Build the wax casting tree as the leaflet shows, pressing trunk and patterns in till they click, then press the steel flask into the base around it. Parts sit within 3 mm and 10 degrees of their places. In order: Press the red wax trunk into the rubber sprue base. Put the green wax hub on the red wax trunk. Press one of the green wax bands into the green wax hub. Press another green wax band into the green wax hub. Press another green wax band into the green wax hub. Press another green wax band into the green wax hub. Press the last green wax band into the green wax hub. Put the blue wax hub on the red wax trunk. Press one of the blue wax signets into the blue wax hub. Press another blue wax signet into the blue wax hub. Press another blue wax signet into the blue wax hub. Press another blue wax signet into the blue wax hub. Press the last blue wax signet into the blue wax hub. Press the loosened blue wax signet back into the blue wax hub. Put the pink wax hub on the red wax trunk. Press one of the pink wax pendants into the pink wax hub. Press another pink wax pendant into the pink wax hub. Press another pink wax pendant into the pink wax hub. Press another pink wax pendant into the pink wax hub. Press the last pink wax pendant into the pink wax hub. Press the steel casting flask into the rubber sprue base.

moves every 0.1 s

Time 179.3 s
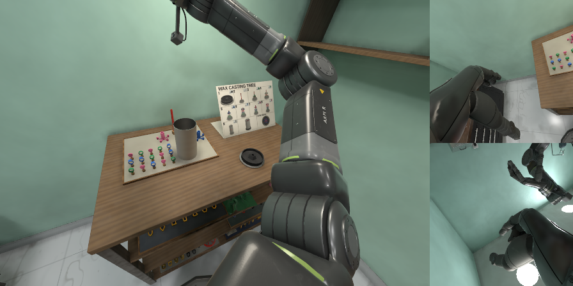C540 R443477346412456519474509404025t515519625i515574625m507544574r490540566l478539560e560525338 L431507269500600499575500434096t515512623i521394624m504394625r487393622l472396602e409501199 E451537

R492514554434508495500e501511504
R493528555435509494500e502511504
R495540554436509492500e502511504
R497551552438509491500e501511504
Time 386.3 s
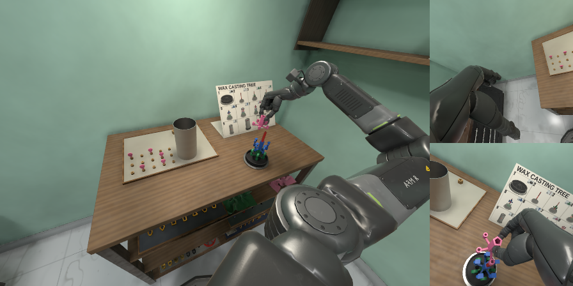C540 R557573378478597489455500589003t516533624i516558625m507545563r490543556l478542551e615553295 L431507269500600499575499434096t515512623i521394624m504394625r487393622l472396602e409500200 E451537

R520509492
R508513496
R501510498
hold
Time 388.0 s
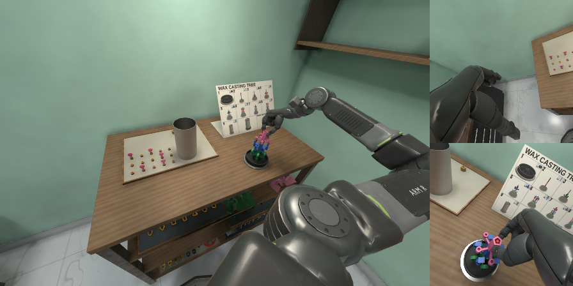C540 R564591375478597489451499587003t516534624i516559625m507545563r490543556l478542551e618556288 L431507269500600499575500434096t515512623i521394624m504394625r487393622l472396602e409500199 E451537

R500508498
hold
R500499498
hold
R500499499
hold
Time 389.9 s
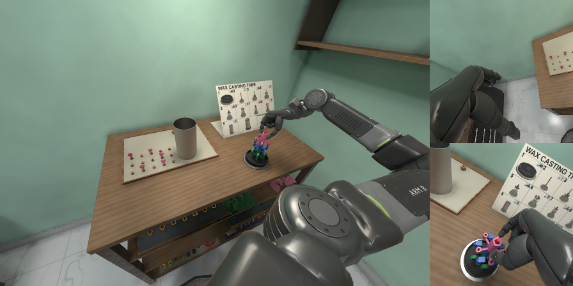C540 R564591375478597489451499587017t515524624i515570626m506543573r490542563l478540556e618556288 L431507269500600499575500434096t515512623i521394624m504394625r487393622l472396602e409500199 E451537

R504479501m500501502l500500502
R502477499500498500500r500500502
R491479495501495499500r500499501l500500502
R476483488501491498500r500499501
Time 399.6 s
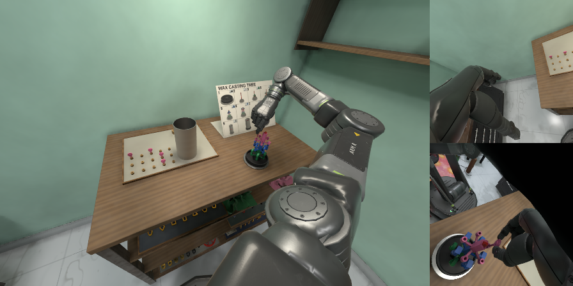C540 R556588376492600502436496423006t515533624i515562625m507545562r490543556l478542550e596552324 L431507269500600499575500434096t515512623i521394624m504394625r487393622l472396602e409500199 E451537

R499502497500500501500
R499505497
R499507497
R500509497
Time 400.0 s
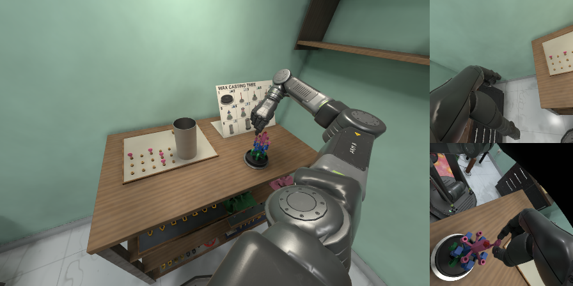C540 R555590375491600502436495423006t515533624i515562625m507545562r490543556l478542550e597552323 L431507269500600499575500434096t515512623i521394624m504394625r487393622l472396602e409500199 E451537

R500509498
R501508498
hold
hold
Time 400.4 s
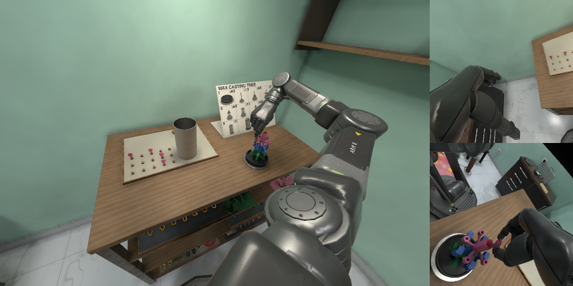C540 R555592375491600502436495423006t515533624i515562625m507545562r490543556l478542550e597551323 L431507269500600499575500434096t515512623i521394624m504394625r487393622l472396602e409500199 E451537

R500499499
R500497499
hold
hold
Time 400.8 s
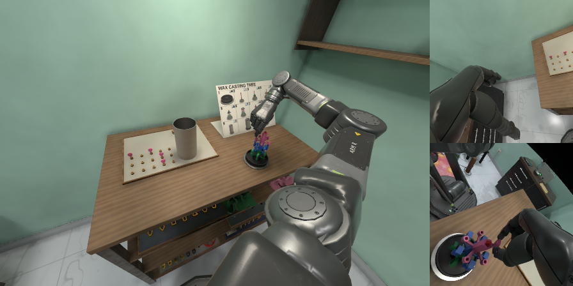C540 R555591375491600502436495423006t515533624i515562625m507545562r490543556l478542550e597551323 L431507269500600499575499434096t515512623i521394624m504394625r487393622l472396602e409500199 E451537

hold
Rt500505499i501494498
Rt500501500i500499500
Rt500499500i500501500
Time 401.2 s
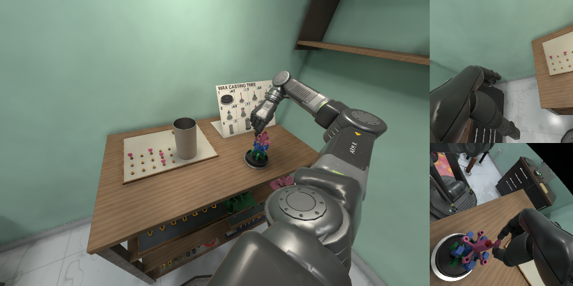C540 R555591375491600502436495423007t515532624i515562625m507545562r490543556l478542550e597551323 L431507269500600499575500434096t515512623i521394624m504394625r487393622l472396602e409500199 E451537

Rt500499500i500502500
Rt500498500i500502500
Rt500498500i500503500
Rt500497500i500503500m500500502r500499501l500499501
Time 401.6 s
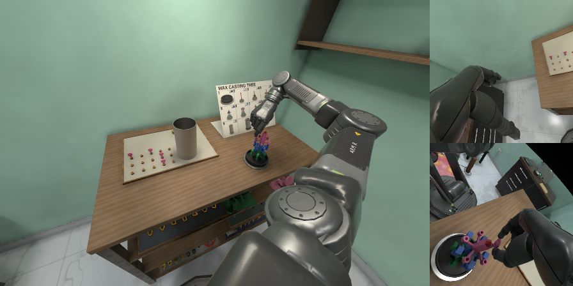C540 R555591375491600502436495423011t515529624i515566626m507545562r490543556l478542551e597551323 L431507269500600499575500434096t515512623i521394624m504394625r487393622l472396602e409500199 E451537

Rt500497500m500499506r500500503l501497503
Rm500498507r500499504l500499504
Rt500498500m500498505r500498507l501498504
R500497498m500499504l501499505
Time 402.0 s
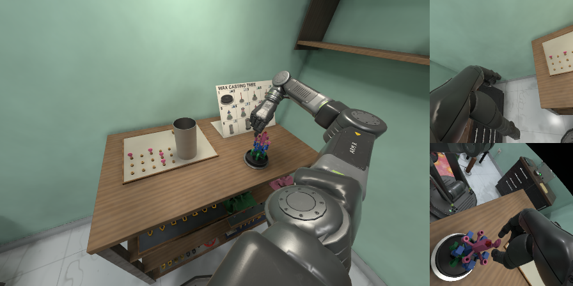C540 R555591375491600502436495423014t515526624i515568626m507543570r490541562l479539555e597551323 L431507269500600499575500434096t515512623i521394624m504394625r487393622l472396602e409500199 E451537

R500490498r500499505
R496485499501500501500m500500502r500500502l500500503
R486485501503502502500m500500502r500500502
R474490502504504503500t500498500i499502500r500500501l500500501
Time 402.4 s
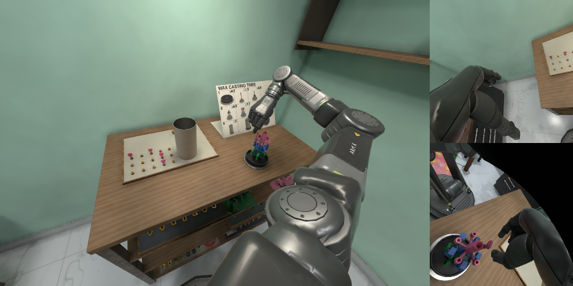C540 R553587376490599503436496424014t515526624i515568626m507542572r490540566l479539559e596552324 L431507269500600499575500434096t515512623i521394624m504394625r487393622l472396602e409500199 E451537

R461496502505506504500m500501502
R453502498505508505500i500501500
R448507492506509506500
R448512486507509506500m499501501
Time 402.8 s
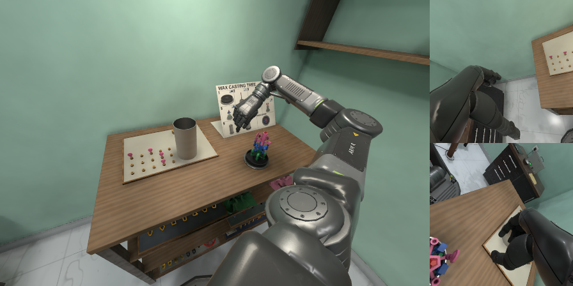C540 R536587376485598511429497430017t515524624i515570626m507543574r490540566l479539559e596552324 L431507269500600499575499434096t515512623i521394624m504394625r487393622l472396602e409500199 E451537

R449516481507509506500
R451520478507509506500
R452522476508509506500
R452522476508509505500
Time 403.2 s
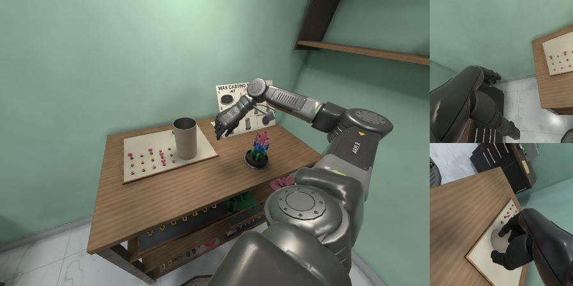C540 R514595368480595524420498440017t515524624i515570626m506544574r490540566l479539559e598550322 L431507269500600499575500434096t515512623i521394624m504394625r487393622l472396602e409500199 E451537

R452522476508509505500
R452523476508509505500
R451523477508509504500
R449521479508508504500
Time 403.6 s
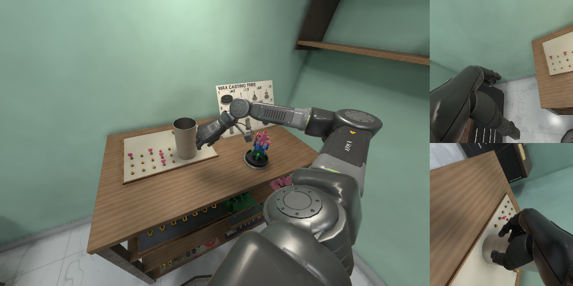C540 R495604361479591536413500450017t515524624i515570626m506544574r490540566l479539559e596552324 L431507269500600499575500434096t515512623i521394624m504394625r487393622l472396602e409500199 E451537

R448518482509508504500
R446516485508507504500
R445514489505505503500
R443513494e449536529
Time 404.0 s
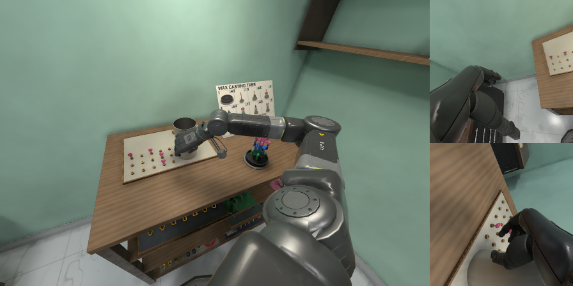C540 R473610356479587545410500457017t515524624i515570626m506544574r490540566l479539559e584562334 L431507269500600499575500434096t515512623i521394624m504394625r487393622l472396602e409500199 E451537

R444511499e444531526
R447509501
R456507503
R468507503
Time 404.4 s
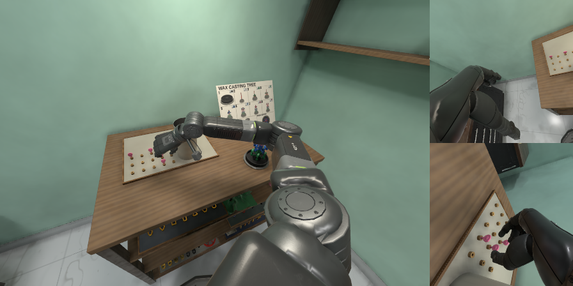C540 R454613358479587545410500457017t515524624i515570626m506544574r490540566l479539559e565572342 L431507269500600499575500434096t515512623i521394624m504394625r487393622l472396602e410500199 E451537

R483509502
R494511500
R500507499
hold
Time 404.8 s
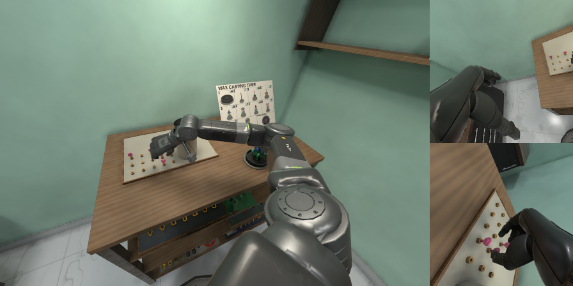C540 R451617358479587545410500457017t515524624i515570626m506544574r490540566l479539559e560575343 L431507269500600499575500434096t515512623i521394624m504394625r487393622l472396602e410500199 E451537

hold
hold
R500507498
R499514497
R499517497
